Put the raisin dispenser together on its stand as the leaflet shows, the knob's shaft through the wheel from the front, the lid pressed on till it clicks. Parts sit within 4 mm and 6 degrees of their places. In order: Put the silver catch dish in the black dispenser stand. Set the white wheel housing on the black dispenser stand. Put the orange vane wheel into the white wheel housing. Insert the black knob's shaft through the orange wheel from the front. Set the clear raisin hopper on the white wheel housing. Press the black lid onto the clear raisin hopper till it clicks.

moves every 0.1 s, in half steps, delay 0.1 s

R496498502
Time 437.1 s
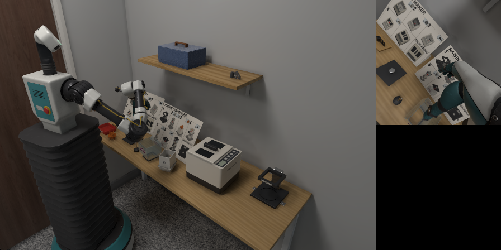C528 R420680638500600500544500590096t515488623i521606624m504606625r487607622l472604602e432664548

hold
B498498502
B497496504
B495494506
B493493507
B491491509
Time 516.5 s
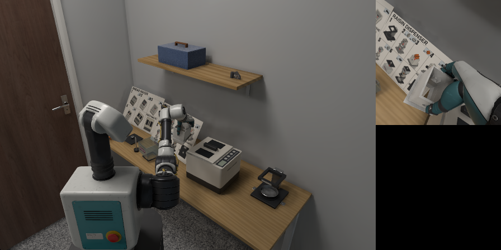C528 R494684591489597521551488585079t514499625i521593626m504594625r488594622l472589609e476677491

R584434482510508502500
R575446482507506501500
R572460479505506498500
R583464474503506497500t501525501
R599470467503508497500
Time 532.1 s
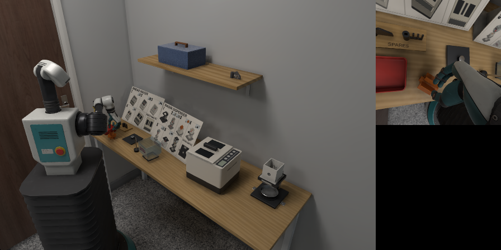C528 R355733679452587489584550520016t515532624i523563625m507563625r490541566l479539559e363683598

R506526504
R509536505
R505538502
R502530499
R498528496t500504500i500496500m500497500
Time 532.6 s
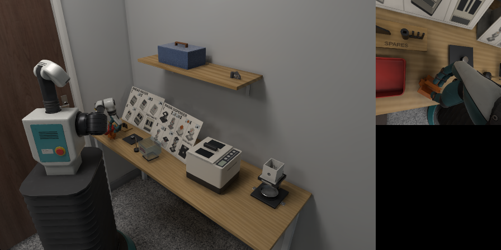C528 R356739680451586488584550520018t515530625i524563626m506564625r490541566l479539560e365682600

R498520496t500507500i500494500m500495500
R499510498i500494500m500495500
Rt500506500i500493500m500495500
Rt500505500i500494500m500495500
Rt500505500i500494500m500495500
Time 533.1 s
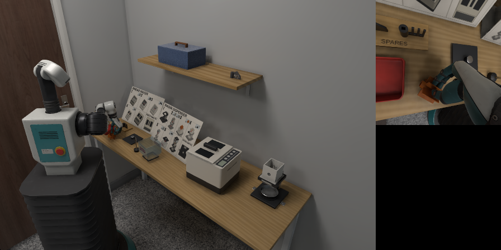C528 R356744680451586488584550520005t515537625i524557626m506558626r490541566l479539560e365682600

Rt500502499i500497499m500494499
Rt500505498i499496498m500499499
R498490496t501513495i498493497m500496497r500500498l500500499
R500470496t502523492i498493497m499494496r500500497l501500497
R504446494502500499500t504526489i498493496m499490495
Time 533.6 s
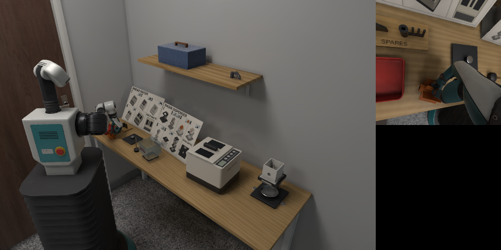C528 R356743680451586488584550520000t514538625i523550625m506555625r490541565l478539559e365683600

R513428490505496496500r500500497l501501497
R526420484507492492500i498493496r500500497
R548416474511486486500t505524490i498492496l500500498
R564418467513484481500r500500497l500500498
R572418461516482477500
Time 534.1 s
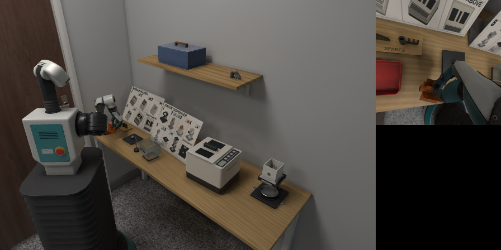C528 R362728678456589490585545526000t514540625i523550625m506554625r490540561l479540555e364688596

R572418461518480477500i499492496r500501497l500501498
R571418462516480477500
R573418463516480477500
R573416463516480477500i498493496r500501498l500501498
R571416464518480477500
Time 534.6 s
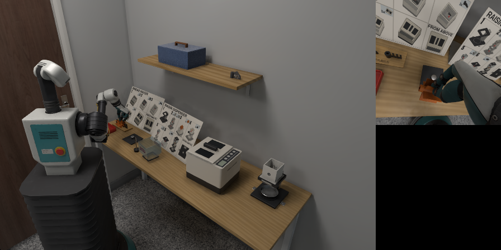C528 R380710669473596498586525544000t514539625i524549625m506554625r490541558l479541553e366697590

R570414465518482477500
R570416465516482477500t505524490r499501499
R571416462516482477500
R570418460516482477500
R565422460517482479500
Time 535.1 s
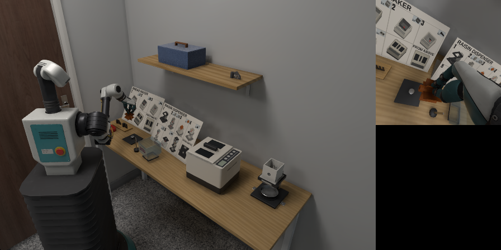C528 R398690662491599509580502559000t514539625i524549625m506554625r490542556l478542551e372700590

R559428465515484480500
R546442471512486484500
R532460479508490488500
R517478488
hold
